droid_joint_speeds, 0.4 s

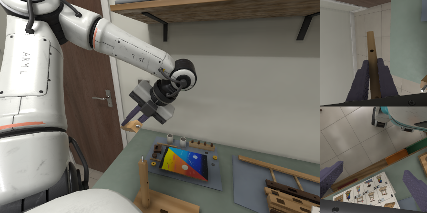R joints 116 42 -61 121 -45 115 -85, 253 -172 1222, 0 0 -100, 0 100 0, 128. L joints -10 139 12 123 -66 105 77, 256 457 1149, -37 58 -72, 53 -50 -68, 17. Torso joints 399. Base. Head 55 25. Camera 124 76 1401, 52 74 -42, 82 -57 0

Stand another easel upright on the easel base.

[0.00, -0.01, 0.00, 0.00, 0.00, 0.00, 0.00, 0.00, 0.00, 0.00, 0.00, 0.00, 0.00, 0.00, 0.00, 1.00, 0.000, 0.136, -0.011, -0.408, 0.00, 0.00]
